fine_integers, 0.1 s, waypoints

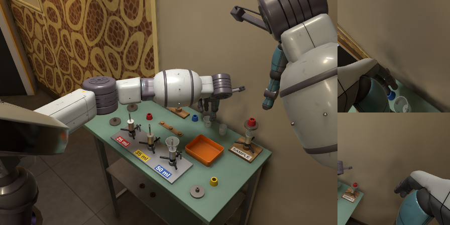R 678 -143 545, 0 0 -100, 100 0 0, 119, tips 21 -13 152, 30 130 154, 6 130 155. L 920 288 79, -1 0 -100, -33 -94 1, 53, tips 22 -21 153, 34 -95 155, 9 -95 154. Base. Camera 120 -386 934, 50 59 -63, 75 -66 -2
67792,-14275,54454,-22214,-22201,15,11900,2128,-1350,15194,2995,12959,15361,574,13025,15452,91951,28762,7908,30919,-5302,-70,5306,2163,-2111,15339,3382,-9453,15488,878,-9460,15428,0,0,0

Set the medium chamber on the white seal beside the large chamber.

67798,-14245,54464,-22220,-22206,-1,11900,2126,-1344,15195,2996,12954,15362,572,13023,15453,92204,28656,4252,30901,-5381,-136,5346,2172,-2100,15338,3386,-9456,15486,881,-9452,15431,60,35,2
